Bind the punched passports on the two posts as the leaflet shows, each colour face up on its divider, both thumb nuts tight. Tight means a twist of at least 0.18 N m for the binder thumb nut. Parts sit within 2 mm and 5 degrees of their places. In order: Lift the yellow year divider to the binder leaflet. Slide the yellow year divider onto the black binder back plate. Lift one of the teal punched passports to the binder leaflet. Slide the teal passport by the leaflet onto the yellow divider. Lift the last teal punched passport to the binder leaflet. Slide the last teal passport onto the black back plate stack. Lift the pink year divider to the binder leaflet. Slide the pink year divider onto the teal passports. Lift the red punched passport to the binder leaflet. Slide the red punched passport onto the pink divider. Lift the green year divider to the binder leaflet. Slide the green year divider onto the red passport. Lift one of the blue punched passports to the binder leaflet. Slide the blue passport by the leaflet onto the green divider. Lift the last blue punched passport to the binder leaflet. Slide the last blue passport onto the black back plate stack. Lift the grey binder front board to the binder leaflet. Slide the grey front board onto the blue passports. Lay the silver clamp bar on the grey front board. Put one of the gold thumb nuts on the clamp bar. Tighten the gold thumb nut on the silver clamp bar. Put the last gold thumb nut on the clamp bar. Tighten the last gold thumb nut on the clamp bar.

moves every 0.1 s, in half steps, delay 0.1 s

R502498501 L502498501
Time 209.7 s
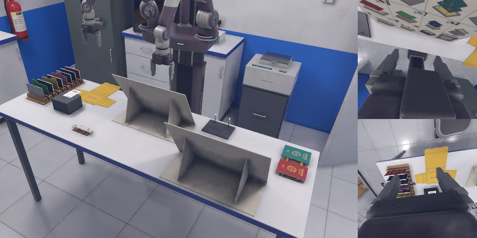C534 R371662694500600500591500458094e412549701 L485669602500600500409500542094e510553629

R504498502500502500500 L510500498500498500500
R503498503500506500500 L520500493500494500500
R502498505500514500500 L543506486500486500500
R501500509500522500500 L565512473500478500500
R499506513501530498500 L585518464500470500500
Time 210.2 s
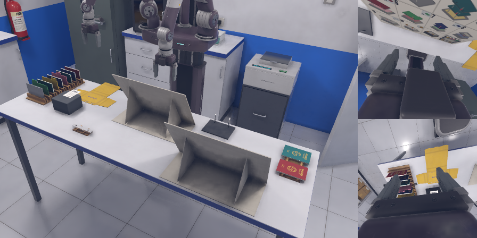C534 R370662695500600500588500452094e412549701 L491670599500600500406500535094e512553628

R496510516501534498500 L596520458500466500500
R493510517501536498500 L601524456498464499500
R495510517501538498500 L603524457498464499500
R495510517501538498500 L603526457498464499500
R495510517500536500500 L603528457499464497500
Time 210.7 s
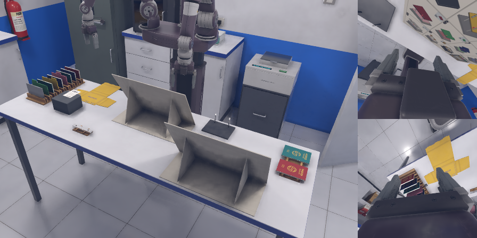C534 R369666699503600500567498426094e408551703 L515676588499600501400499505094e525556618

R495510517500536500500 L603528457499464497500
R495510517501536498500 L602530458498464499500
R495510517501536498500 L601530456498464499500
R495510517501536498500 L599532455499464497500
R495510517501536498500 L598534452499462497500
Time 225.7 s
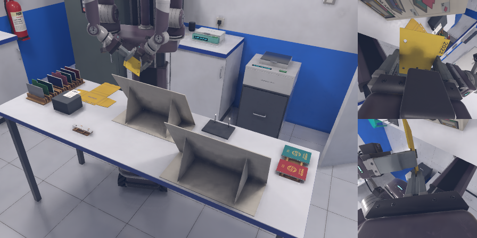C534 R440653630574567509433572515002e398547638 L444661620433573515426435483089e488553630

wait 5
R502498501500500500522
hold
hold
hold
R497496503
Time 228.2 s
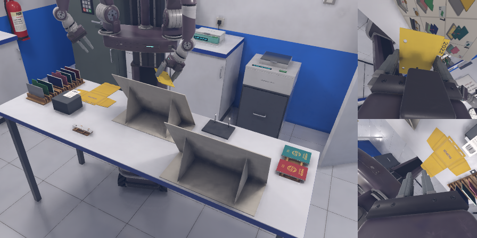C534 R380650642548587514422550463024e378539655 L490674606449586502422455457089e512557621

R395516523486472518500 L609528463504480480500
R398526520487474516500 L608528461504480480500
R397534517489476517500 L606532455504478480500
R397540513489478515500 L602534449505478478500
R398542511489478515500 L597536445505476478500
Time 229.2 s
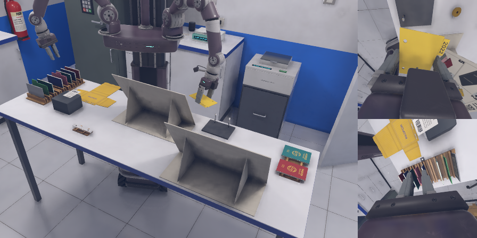C534 R326668649522597506437518425024e353554659 L542692581482598498437487424089e534573610

R400544510489480517500 L587538443503476477500
R400544510489480517500 L577540450502478479500
R409548510489480515500 L557540463503484484500
R424554509491484511500 L535542478500490489500
R446562505492490508500 L517536490
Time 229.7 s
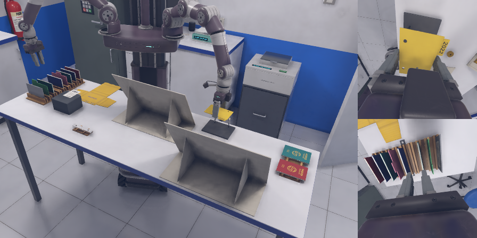C534 R301680651510599499450504414024e339568662 L561703568498600501450499413089e539588603

R471566503496494505500 L508526497499498497500
R488560502 L503514499
R497542501498498504500
R502524501
hold
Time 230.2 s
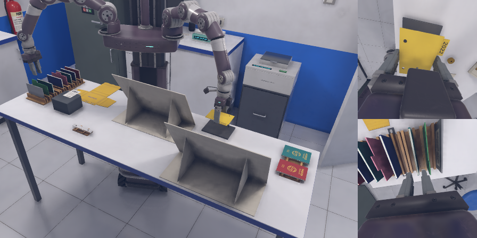C534 R295694651508600496453500411024e333582662 L562708567500600500452500413089e540595602

hold
R499498502
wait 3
L501500503
L502502501
L502506501
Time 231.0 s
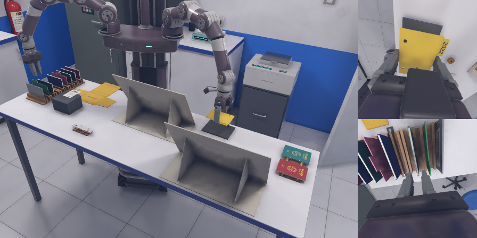C534 R295695651507600496453500411024e332583662 L562708568499600500452500413089e540594602

L504506502
L503508503
L501508503
L501510503
L502508501
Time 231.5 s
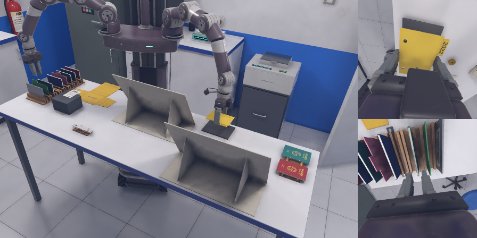C534 R295695651507600496453500411024e332583662 L562710568499600500452500413089e540597602

L502510501
L500512500
L500510500
L500508500
L500506500
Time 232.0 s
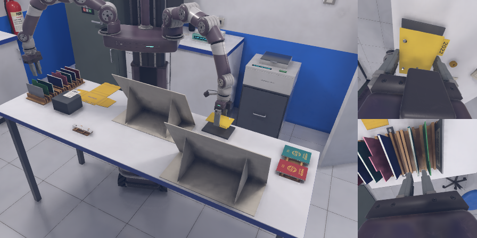C534 R295695651507600496453500411024e332583662 L563713568500600501452500412089e540599601

L499508502
hold
L500500500
hold
hold
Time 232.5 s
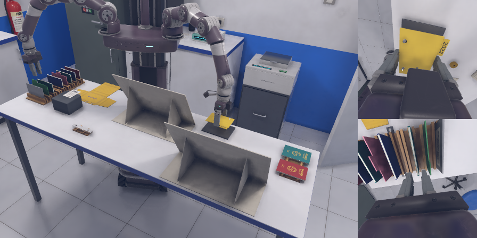C534 R295695651507600496453500411024e332583662 L563713568500600501452501412089e540600601

hold
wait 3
L501498503
hold
L501500503
L501502503
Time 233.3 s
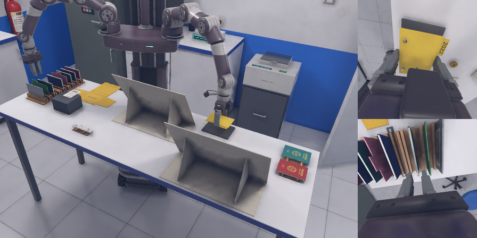C534 R295695651507600496453500411024e332583662 L563713568500600500452500413089e540599601

L501506503
L501508503
hold
hold
hold
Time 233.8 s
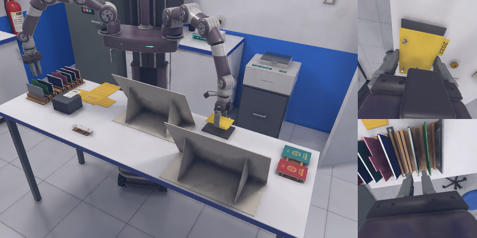C534 R295695651507600496453500411024e332583662 L563714568499600500451500413089e541600601

hold
hold
R501514503 L501506503
R502530501 L501516503
R502546501 L499528502
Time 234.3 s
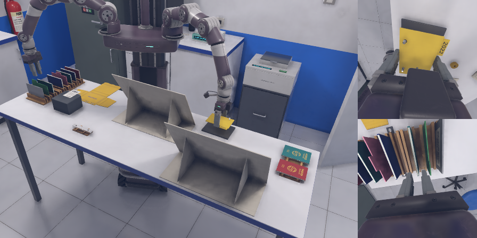C534 R295696651507600496453500411024e332584662 L563715568499600500452500413089e541601601

R501552503 L500534500
R501544503 L500532500
R501526503 L501526503
R501510503 L501516503
L501508503
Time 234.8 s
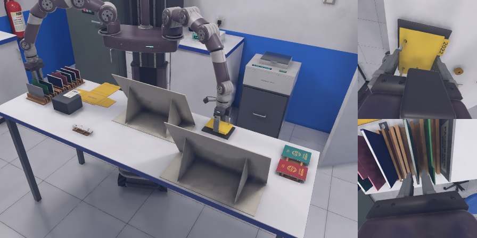C534 R295707651508600496453500411024e330593662 L563723568500600500452500413089e541609601

hold
hold
R501498503500500500476 L501500503500500500514
hold
hold
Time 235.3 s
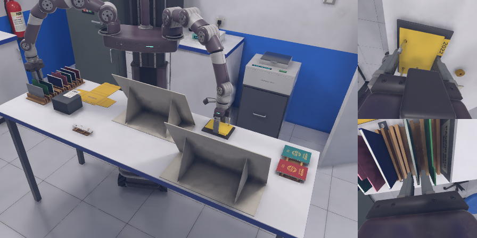C534 R295707651507600496453500411007e330593662 L563724568500600500452500413094e541610601

hold
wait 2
R502490501 L500492500
R502476501 L500484500
R502454501 L501464503
R502434501 L501444503
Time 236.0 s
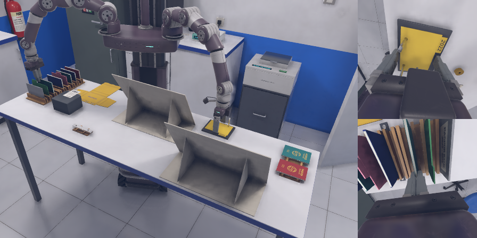C534 R295704651507600496453500412005e330591662 L563722568500600500452500413094e541608601

R502414501 L495426507499502502500
R504402502 L484416513498506504500
R513400501502502496500 L465422526498510510500
R528408501502506494500 L445434538498516514500
R555426497506510492500 L430446549497520518500
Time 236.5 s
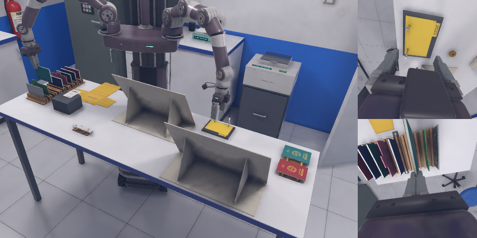C534 R297682651508600497452500412005e336574663 L557703572496600498447496415094e539589603

R580444495509516489500 L420452555495524522500
R598456494512518488500 L417456558495524522500
R608462496513520486500 L414456559497524523500
R613464493513522486500 L414456559496526524500
R614464492513522484500 L414454559496526524500
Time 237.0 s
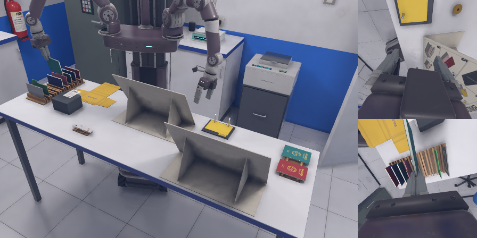C534 R320669650516599504440513421005e349557661 L536691585478598497433482428094e534573610

R614464492513522484500 L417454558495524522500
R616464492513522484500 L417456554496524520500
R614464492513522486500 L418460546496522520500
R612464491513522486500 L421462538497520518500
R612466491511522483500 L424464531497518516500
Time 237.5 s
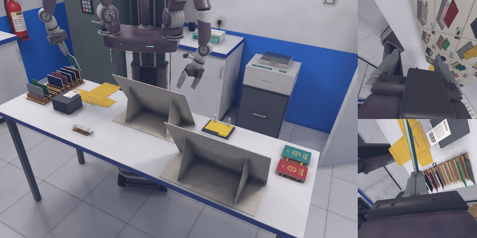C534 R349659648528595511428528436005e364546658 L514680598461592498424467445094e526562618

R613470489511522483500 L424464527497516516500
R613478485514524482500 L425464525498516514500
R614486483514526482500 L425466525498516514500
R613494478514528482500 L425466525497516516500
R614496476514528482500 L424466527496514516500
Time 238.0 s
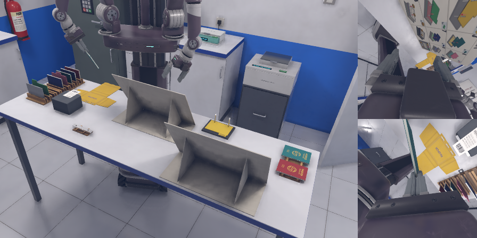C534 R379654644543589515422545457005e376541655 L494671604451587503421457457094e516555622

R615498475515528480500 L424464527496514514500
R615498475515528480500 L425464525496516514500
R615498475514530482500 L425466525497516516500
R615498475514530482500 L424466527497516516500
R613498474514530482500 L424464527496516516500
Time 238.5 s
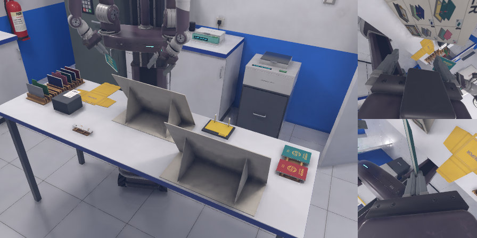C534 R409654637558580516422560485005e384542648 L474663610442581507422446469094e506550627

R611498473514528482500 L424464527496516514500
R604496474514528482500 L425468525496514514500
R594494479511526483500 L429474524498514514500
R570494484508520486500 L437488521499510513500
R546496489506514492500 L447500517499508508500
